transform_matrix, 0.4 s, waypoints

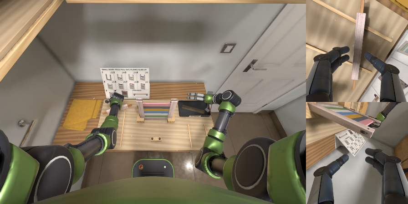R 536 -249 342, 33 88 -35, -33 45 83, 39, tips 0 -29 145, 12 28 146, -12 27 146. L 598 315 84, -8 19 -98, 94 35 0, 35, tips 0 27 145, 12 -26 146, -12 -26 146. Base. Head 0 60. Camera 101 -1 1042, 49 0 -87, 0 -100 0
right matrix: -0.885 -0.333 0.325 0.536 0.155 0.448 0.880 -0.249 -0.439 0.830 -0.345 0.342; gripper: 0.039; thumb: 0.000 -0.029 0.145; index: 0.012 0.028 0.146; middle: -0.012 0.027 0.146
left matrix: -0.338 0.938 -0.076 0.598 0.918 0.346 0.193 0.315 0.208 -0.005 -0.978 0.084; gripper: 0.035; thumb: 0.000 0.027 0.145; index: 0.012 -0.026 0.146; middle: -0.012 -0.026 0.146
base: 0.000 0.000 0.000
head: 0.000 1.052

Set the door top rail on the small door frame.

right matrix: -0.886 -0.331 0.325 0.536 0.154 0.452 0.879 -0.250 -0.438 0.828 -0.350 0.342; gripper: 0.040; thumb: 0.000 -0.029 0.146
left matrix: -0.337 0.938 -0.076 0.598 0.918 0.346 0.194 0.320 0.208 -0.005 -0.978 0.050; gripper: 0.034; thumb: 0.000 0.025 0.145; index: 0.012 -0.024 0.146; middle: -0.012 -0.024 0.146
head: 0.015 1.051
